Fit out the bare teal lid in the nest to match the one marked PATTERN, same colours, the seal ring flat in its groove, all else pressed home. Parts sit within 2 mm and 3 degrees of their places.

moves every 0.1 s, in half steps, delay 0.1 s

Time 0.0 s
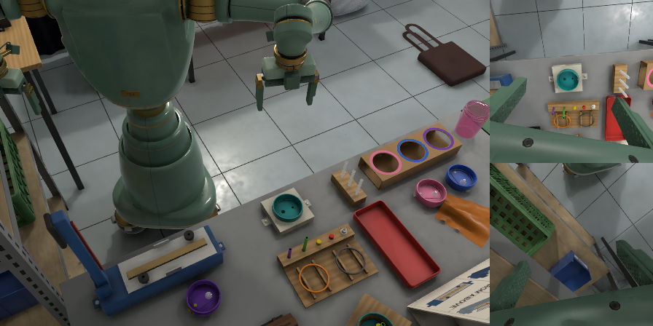C552 R351711457500600500600500495110e288667490 L527685437500600500599500517110e549662498

hold
B501503500
B504511500
B508521500
R506498498 B512531500
L506502498 B516541500
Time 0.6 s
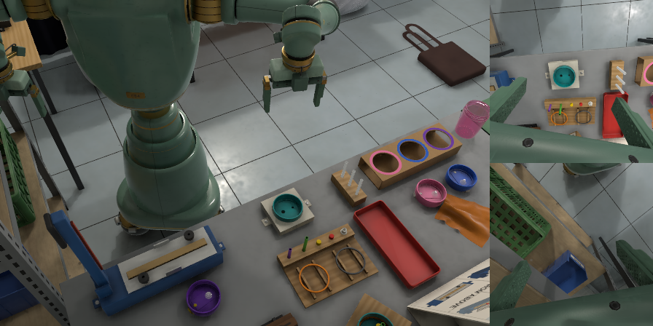C552 R357711454500600500600500495110e293667488 L533685434501600500599499517110e554662496

B519548500
B521553500
B523558501
B523559501
B522559500
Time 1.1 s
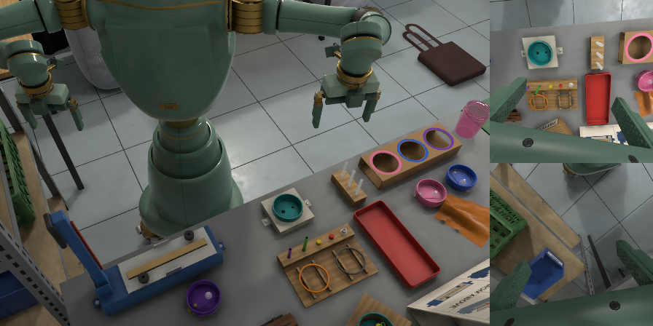C552 R386711441500600500600500495110e320667476 L562685421500600500599500517110e580662484

B522558500
B521553500
B518547500
B515538500
B512530500
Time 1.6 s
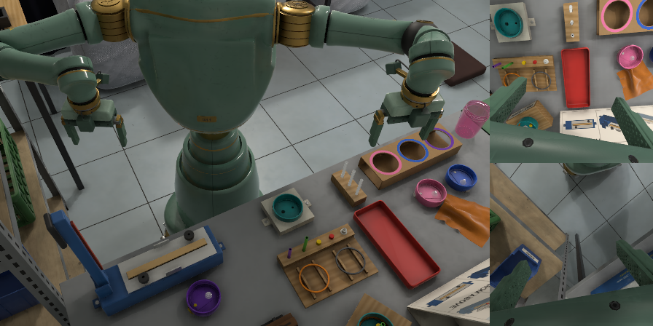C552 R415711428500600500600500495110e349667463 L591685408500600501599500517110e610662471

B508520500
B504509500
hold
hold
hold
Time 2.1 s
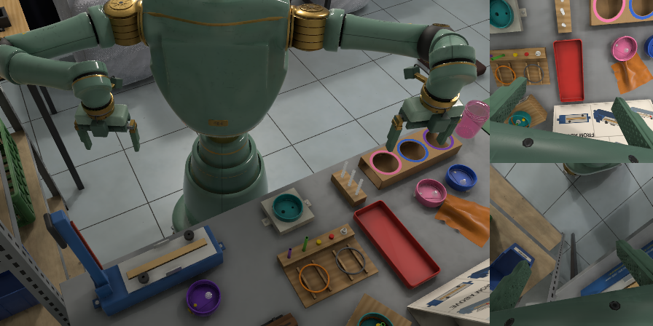C552 R421711425500600500600500495110e358667458 L598685406500600500599500517110e619662467

hold
hold
hold
L484508490500508500460
L470524476500516500460e494502478
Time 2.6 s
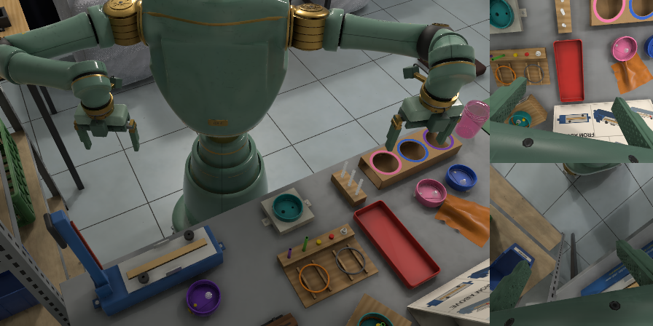C552 R421711425500600500600500495110e358667458 L598685406500600500599500517110e619662467

L457542461500528500460e486502468
L445552453500538500460e481510456
L439560449498546500500e477518450
L437562447498552500500e473530446
L437560449498554500500
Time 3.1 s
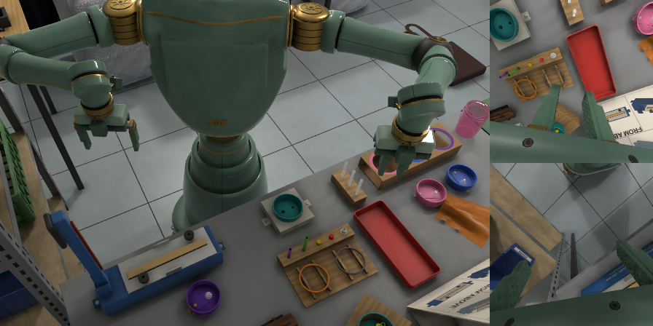C552 R421711425500600500600500495110e358667458 L585697395501600501599499487030e615664457

L437558447500556500500
L435554443498558502500
L431554441498556502500
L433556443498556500500
L437560445498554500500
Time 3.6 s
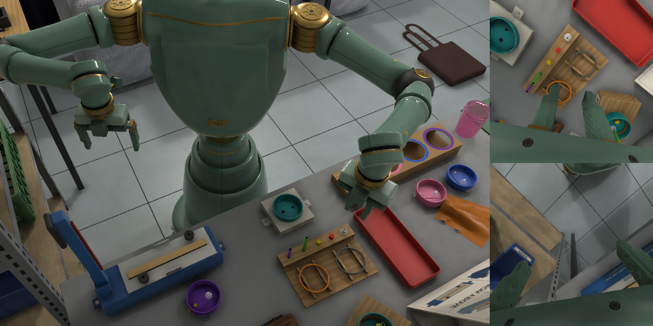C552 R421711425500600500600500495110e358667458 L565715378500600501575500434030e602674440

L441564451498550500500
L441568453498548500500
L445570455498540500500
L451568461498528500500
L468558474498516500500
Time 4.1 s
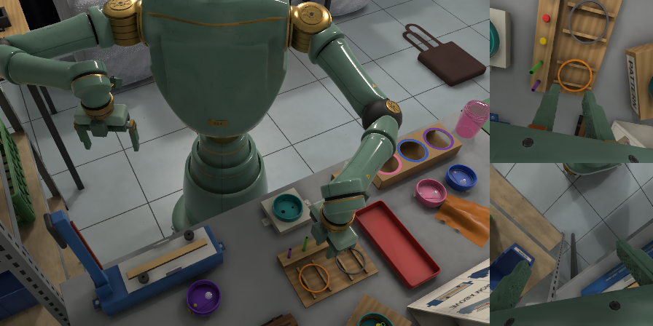C552 R421711425500600500600500495110e358667458 L549733364500600501540501408030e585687428

L486542486
L496522494
L500506500
hold
hold
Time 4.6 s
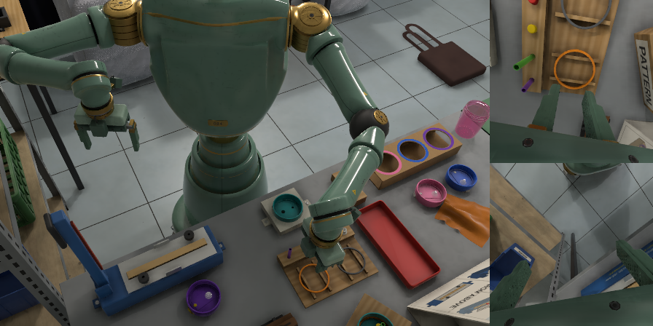C552 R421711425500600500600500495110e358667458 L546741361501600500536500407030e578692426

hold
hold
L502498502
hold
hold
L500498500
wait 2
L502514502500500500507
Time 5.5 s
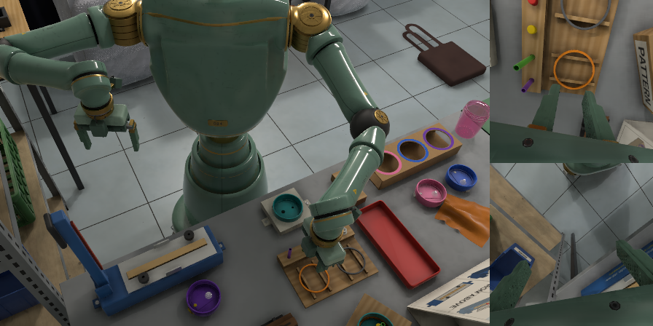C552 R421711425500600500600500495110e358667458 L546741361501600500536500407030e578692426

L506532500
L508554498
L506568498
L506568498498500500500
L504560500
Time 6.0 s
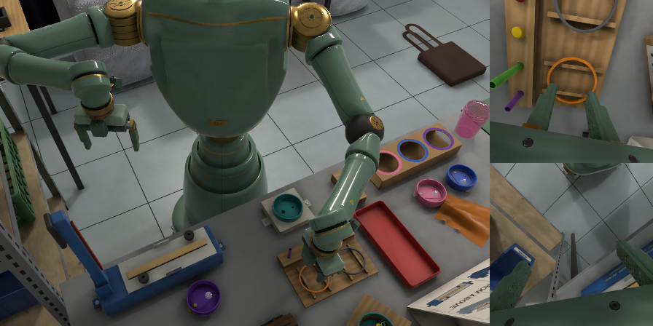C552 R421711425500600500600500495110e358667458 L548754361501600500536500407037e577697427

L502540500
L500522500
hold
L500502500
hold
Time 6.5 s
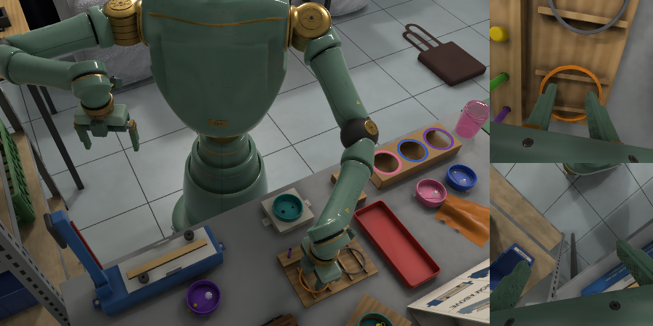C552 R421711425500600500600500495110e358667458 L548762361501600500536500407037e575701428

hold
L500498502500500500515
hold
hold
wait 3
L500480500
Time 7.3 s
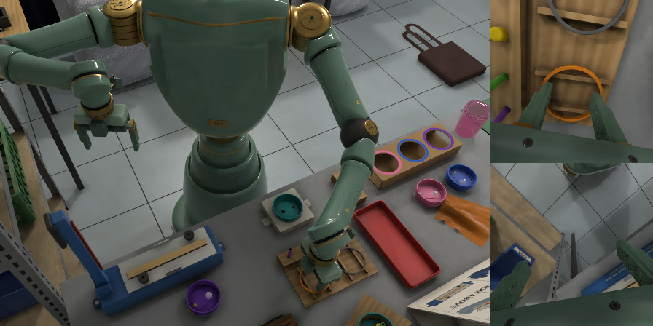C552 R421711425500600500600500495110e358667458 L548762361501600500536500407048e575701428

L502458500
L502432504
L502414512
L494412532
L483428558
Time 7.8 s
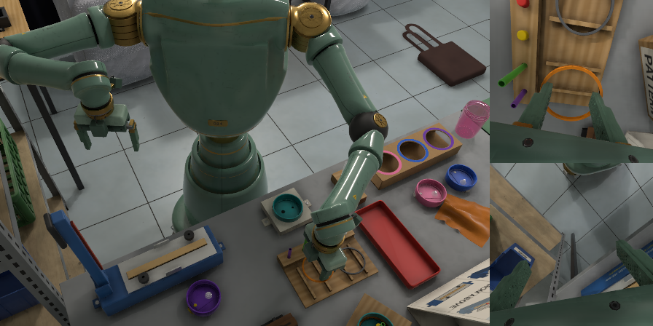C552 R421711425500600500600500495110e358667458 L548746363501600499536499407048e579696428

L477462584
L472494600
L470508606
L468512604
L470518604
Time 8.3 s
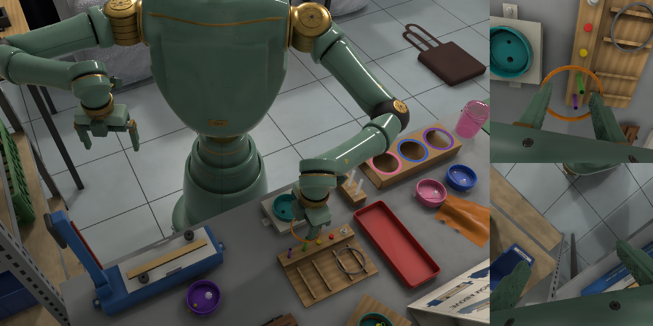C552 R421711425500600500600500495110e358667458 L542740384501600498536498407048e593693435

L472524602e526516532
L475536594
L475546578
L483548552
L494540526
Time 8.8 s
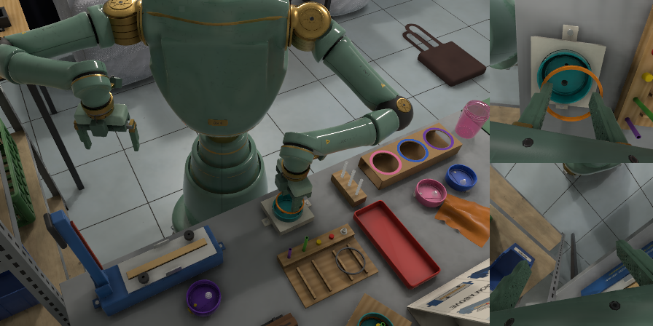C552 R421711425500600500600500495110e358667458 L534749410501600499536499407048e598697443

L498522510
L500506504
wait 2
L500500500
L502504498504500490500
L504506496508500480500
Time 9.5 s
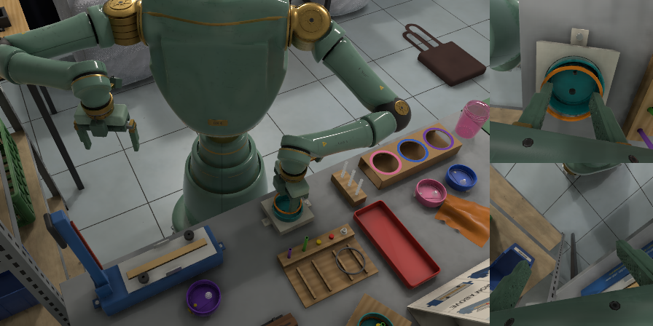C552 R421711425500600500600500495110e358667458 L534753412501600500536500407048e598700445

L504506496508500480500
L504508498504502488500
L502510502
L498510502
L496510498
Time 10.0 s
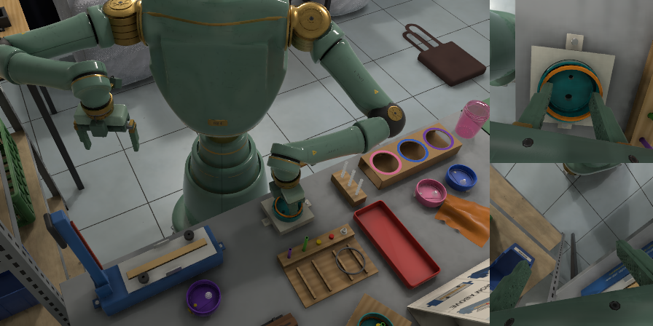C552 R421711425500600500600500495110e358667458 L535756412513599505536500407048e593700440

L498510498
L500508500
L500508502496498508500
L500508502494498514500
L500506500494500516500
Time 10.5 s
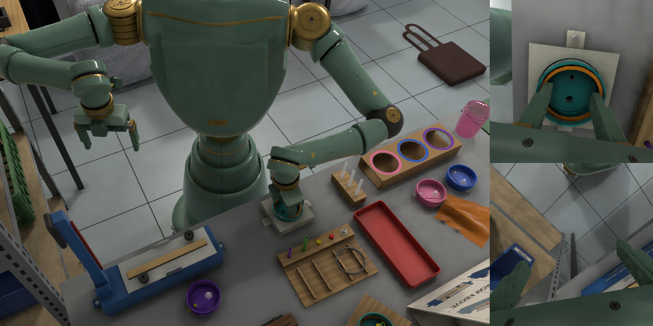C552 R421711425500600500600500495110e358667458 L534759412511599504536500407048e594702441

L500506500494500514500
L502506500496500510500
L502506500
hold
hold
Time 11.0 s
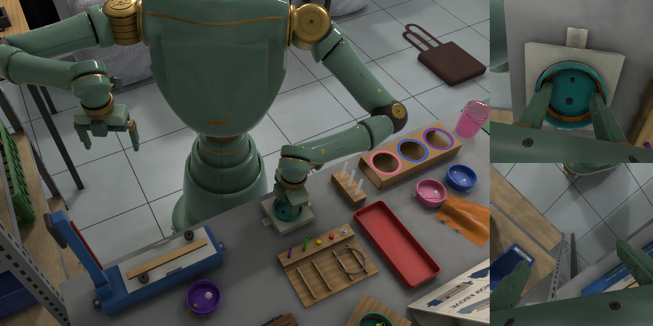C552 R421711425500600500600500495110e358667458 L535761411501600500536500407048e598704447

L500500500500500500490
L500500500500500500490
hold
hold
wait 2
L500478502500500500505
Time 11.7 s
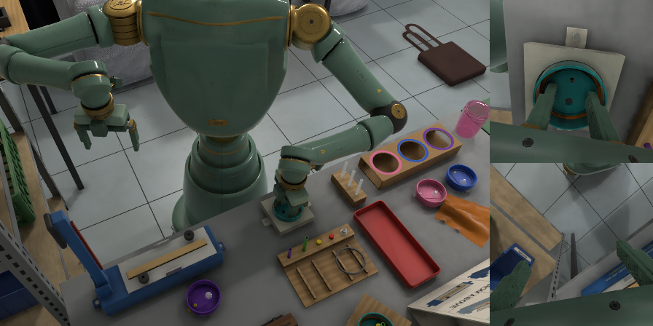C552 R421711425500600500600500495110e358667458 L535761411501600500536499407038e598704447

L502454502500500500492e506482494
L516432492
L536420481
L560426469
L581442461
